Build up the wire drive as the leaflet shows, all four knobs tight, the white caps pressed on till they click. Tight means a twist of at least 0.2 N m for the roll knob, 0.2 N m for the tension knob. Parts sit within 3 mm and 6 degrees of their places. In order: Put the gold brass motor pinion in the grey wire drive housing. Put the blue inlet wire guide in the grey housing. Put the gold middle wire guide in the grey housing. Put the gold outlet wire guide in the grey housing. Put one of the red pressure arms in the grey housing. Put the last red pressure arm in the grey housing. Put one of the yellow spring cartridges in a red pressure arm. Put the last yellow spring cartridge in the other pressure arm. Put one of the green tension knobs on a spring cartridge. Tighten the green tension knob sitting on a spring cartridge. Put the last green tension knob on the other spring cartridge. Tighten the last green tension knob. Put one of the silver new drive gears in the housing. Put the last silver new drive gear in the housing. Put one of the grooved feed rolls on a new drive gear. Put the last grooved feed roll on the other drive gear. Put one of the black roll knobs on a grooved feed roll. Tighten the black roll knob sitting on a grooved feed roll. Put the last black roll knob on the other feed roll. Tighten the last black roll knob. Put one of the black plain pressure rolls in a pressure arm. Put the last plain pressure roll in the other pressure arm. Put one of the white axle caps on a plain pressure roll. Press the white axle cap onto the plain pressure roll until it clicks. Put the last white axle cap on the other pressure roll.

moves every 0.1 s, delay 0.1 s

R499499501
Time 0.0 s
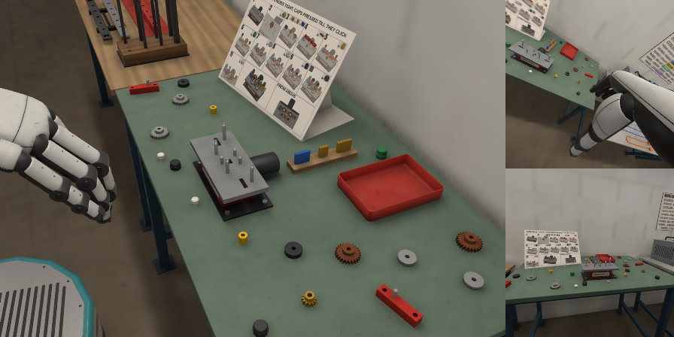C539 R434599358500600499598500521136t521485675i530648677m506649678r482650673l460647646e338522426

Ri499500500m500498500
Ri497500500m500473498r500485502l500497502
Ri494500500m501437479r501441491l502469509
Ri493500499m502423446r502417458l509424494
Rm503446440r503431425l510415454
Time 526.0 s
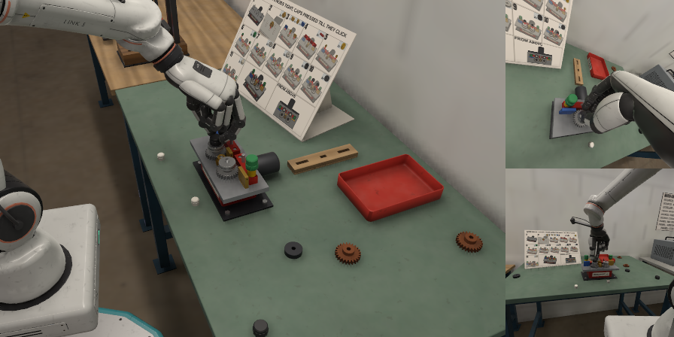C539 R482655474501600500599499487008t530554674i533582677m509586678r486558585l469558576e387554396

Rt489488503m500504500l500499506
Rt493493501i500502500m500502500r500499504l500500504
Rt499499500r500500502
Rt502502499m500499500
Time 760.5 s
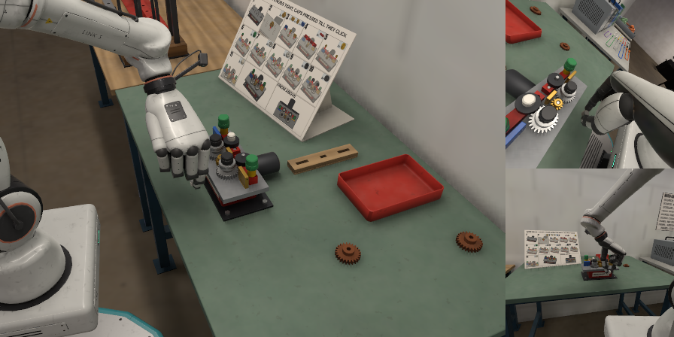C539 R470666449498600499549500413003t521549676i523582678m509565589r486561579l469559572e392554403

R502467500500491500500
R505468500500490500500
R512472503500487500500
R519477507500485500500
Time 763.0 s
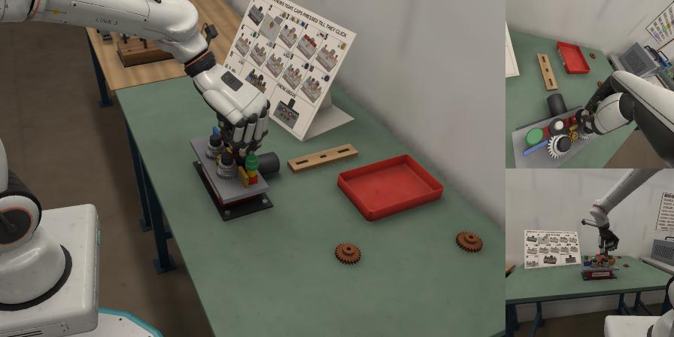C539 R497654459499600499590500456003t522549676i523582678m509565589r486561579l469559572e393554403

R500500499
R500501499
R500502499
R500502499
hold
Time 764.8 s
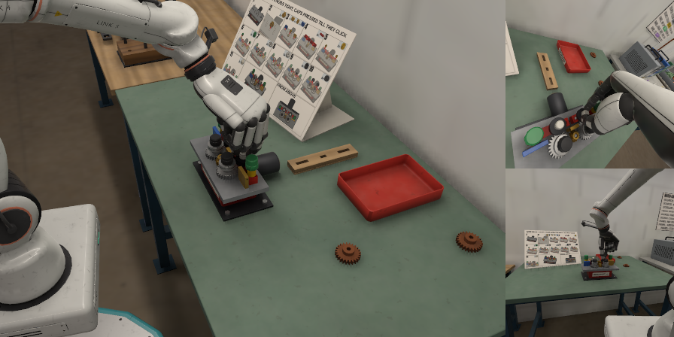C539 R497657459499600499590500456001t521550676i525581678m509564589r485561579l469559572e394554404

hold
R500503500
R500504500
R500505499
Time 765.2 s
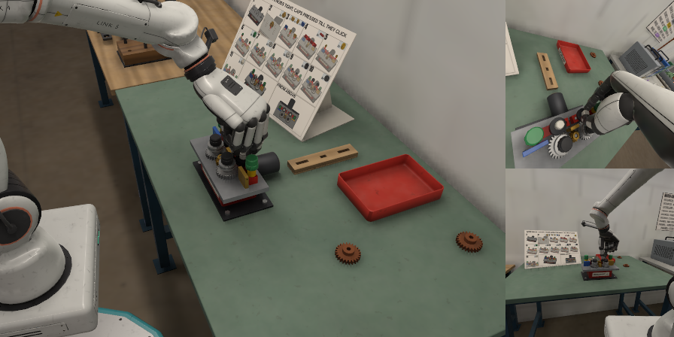C539 R497657459499600499590500456001t521550676i525581678m509564589r485561579l469559572e394554404

R500506499t507532488
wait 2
R499508499
R499509499
Rt504532487i504468485
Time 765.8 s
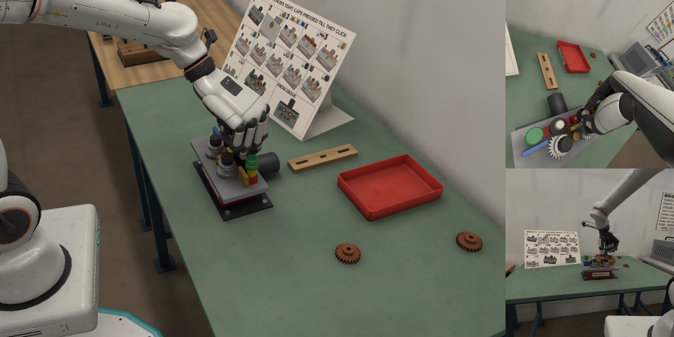C539 R497657459500600499590500456001t521550676i525581678m509564589r485561579l469559572e394554404

hold
hold
hold
R499506498t504526491i505474490m500501499
R499503499t504522493i504478492
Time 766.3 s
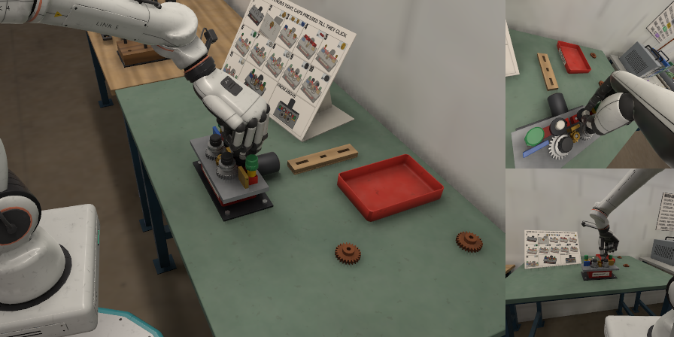C539 R497657459500600499590500456001t520549676i523580678m509564589r485561579l469559572e394554404

R499501498t503519494i503481493
R499500499t503517495i502483494
R499500499t503515496i502485495
Rt503514496i502486495
Rt502513496
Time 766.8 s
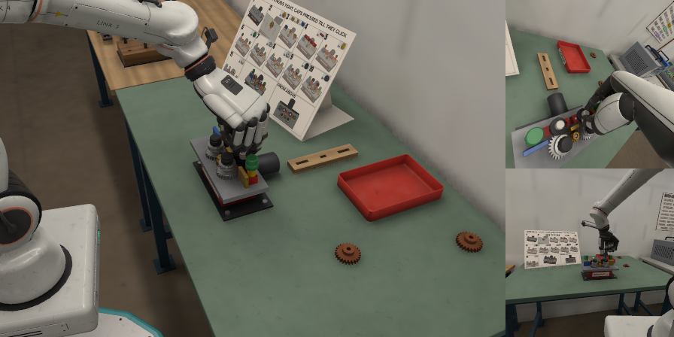C539 R497657459499600499590500456002t520549676i523581678m509564588r485561579l469559572e394554404

Ri501487495
Rt502512497
Ri502488496
Rt502511497
R499499498
R499498498
R499497499
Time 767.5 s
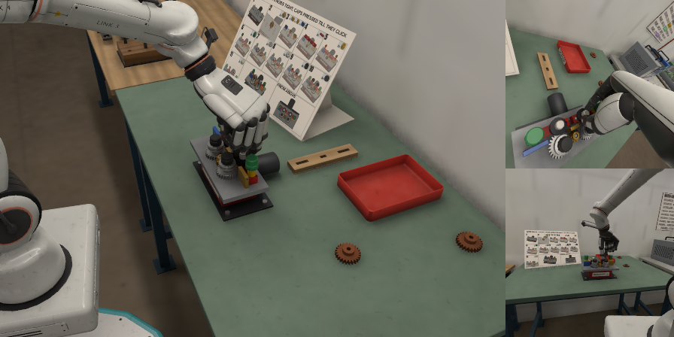C539 R497656459499600499590500456003t521549676i523581678m509564588r485561579l469559572e394554404

R499497499
R499497499
hold
hold
R500497499
R501497499
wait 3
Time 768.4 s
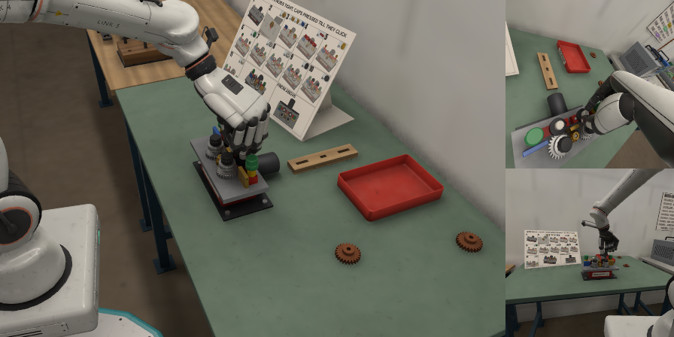C539 R497656459499600499590500456004t520548676i523581678m509564588r485561579l469559572e394554404

R500498499t501506498i501494498
R500499499t500501500i500501500
Rt500499500
Rt500499500i499502500
R500500499t500498500
Ri500503500
Rt501494500i499507500m500498506r500498505l501498504
Rt501496500m500500507
Rt501498500m500498510r501496506l501498508
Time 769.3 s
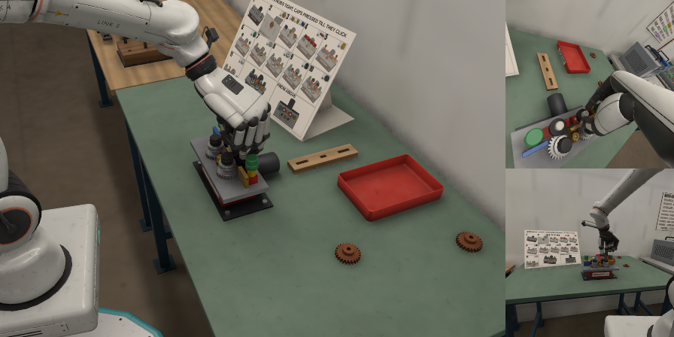C539 R498656459499600499590500456010t520544677i523586678m509564590r485560580l469559573e394554404

Rm499500506r500499507l501499506
R499499499m499501505r500499506
R499496499m500500503r500501505l500500502
R499491499m500500503r500500503l500500502
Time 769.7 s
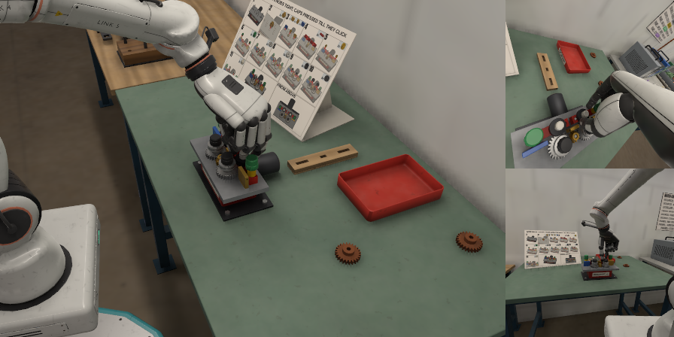C539 R497656459499600499590500456014t521542677i522591678m509563599r486557589l469556581e394554404

R500485499m500500503r500500503l500500502
R500479500t500498500i499502500m500500503l501500502
R498473501t500493500i499508500l501499501
R493469503500499500500t500498500i499502500m500499502l501499501
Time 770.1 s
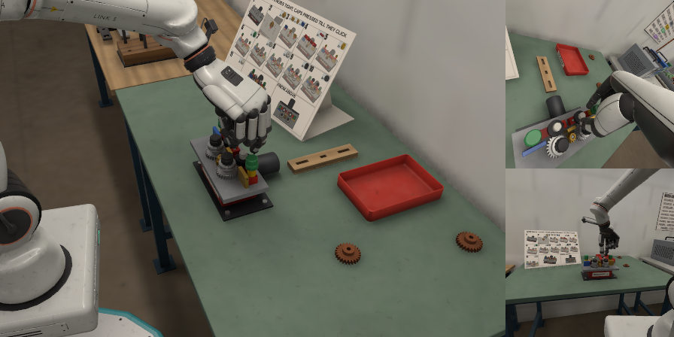C539 R497650459499600499590500456014t521542677i522591678m509563603r486557593l469556584e392554402

R486471507500497500500t500495500i500505500
R479476510500495500500t500499500i500501500
R475480513500493500500t500493500i500507500
R473484514500493501500t501499500i500501500
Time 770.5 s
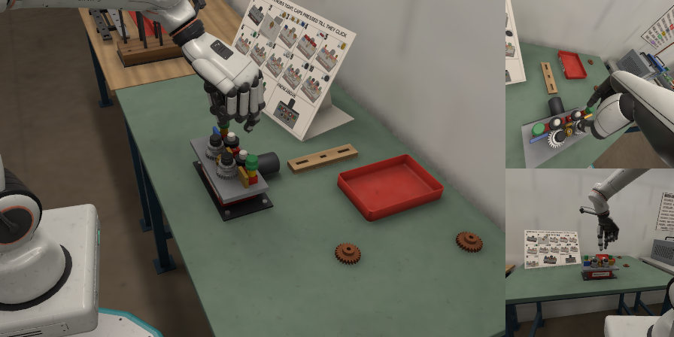C539 R492638462500600499591499460022t521536677i521597678m509562605r486557594l470555584e387554398

R472485515500493501500t501494500i500506500
R473485515500493501500t500499500i500501500
R474486514500494501500t500493500i500507500
R475487513500494502500t500499500i500501500
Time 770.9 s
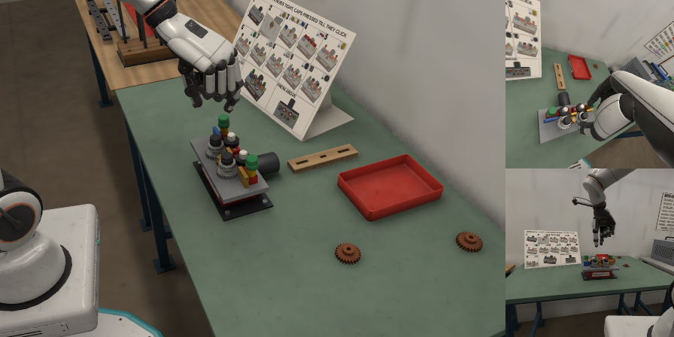C539 R480631469501600498595499469029t522531677i522602678m509562605r486557594l470555584e384555392

R478489510501495502500t500494500i500506500
R482491507501496501500t500499500i500501500
R488494504500497501500t500493500i500506500
R492496503500498501500t500489500i500510500
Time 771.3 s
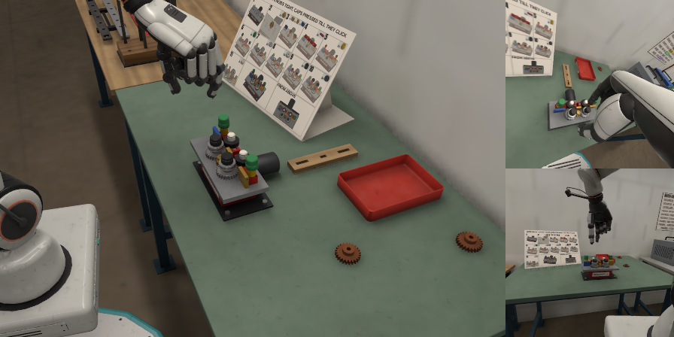C539 R470626474501600499597499476036t521527677i522607678m509562605r486557594l470555584e383556388

Rt500485500i500515500
R499499500t500483500i500517500
Rt500483500i500517500
Rt500482500i500517500
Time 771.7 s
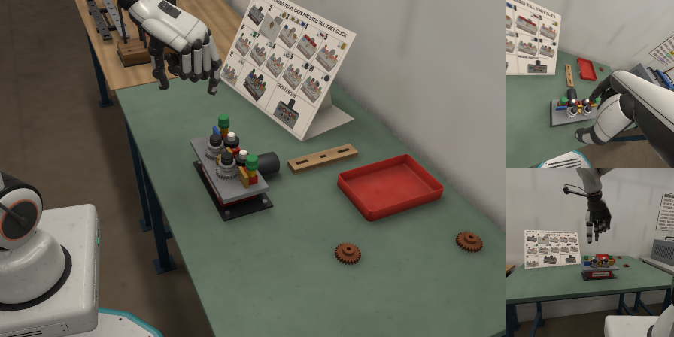C539 R468625475500600498598500478059t521512677i522622679m509562605r486557594l470555584e383556387

Rt501486500
Rt500485498i500513498
Rt500490498i500510498
R501499499
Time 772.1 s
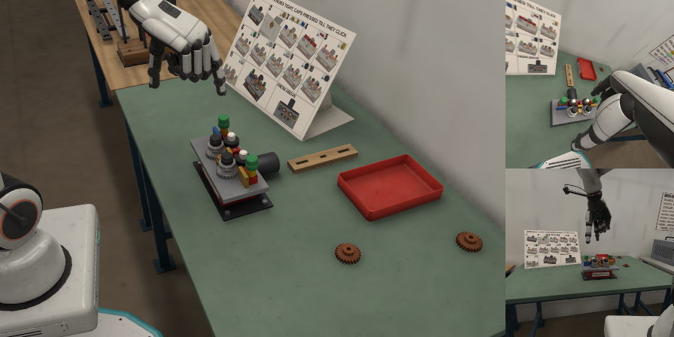C539 R468625475500600499598500478090t522491677i521642678m509562605r486557594l470555584e383556387

hold
hold
hold
hold
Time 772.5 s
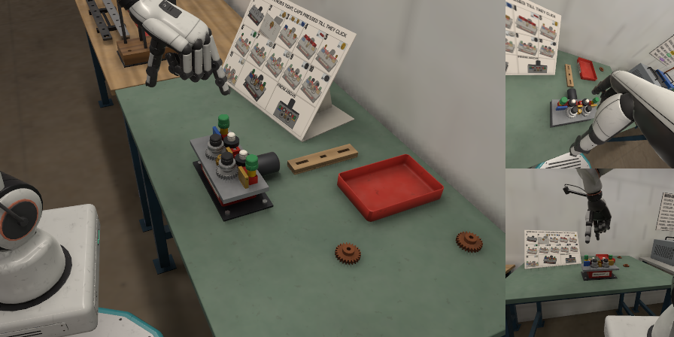C539 R468625475500600499598500478098t521485675i521647677m509562605r486557594l470555584e383556387

hold
hold
hold
hold
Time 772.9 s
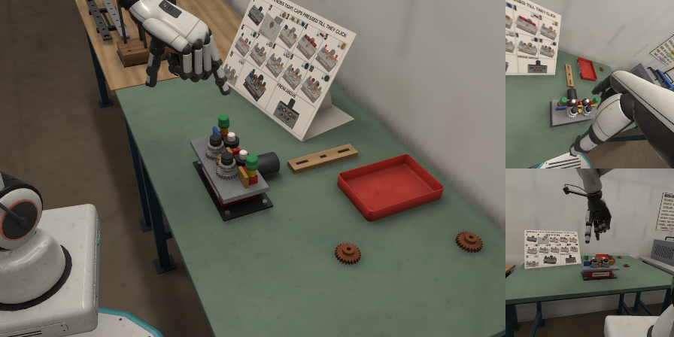C539 R468625475500600499598500478098t521485675i521647677m509562605r486557594l470555584e383556387

hold
